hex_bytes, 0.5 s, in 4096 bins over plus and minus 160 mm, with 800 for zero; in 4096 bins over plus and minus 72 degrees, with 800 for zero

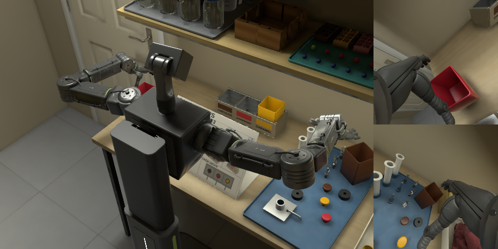R 498 1138 1128, 0 100 0, 80 0 60, 81, tips 12 -31 88, 17 110 90, 3 110 91, -11 111 87, -26 105 70. L -285 1213 1701, 0 100 0, -61 0 -79, 81, tips 13 31 89, 18 -110 90, 4 -111 91, -10 -111 88, -26 -104 71. Base. Camera 1391, -4 66 75, 100 6 0

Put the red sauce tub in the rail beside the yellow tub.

8008008008008008000008008008008008008008008008008008008008008008007F57FF927800800800000800800800800800800800800800800800800800800800800800800
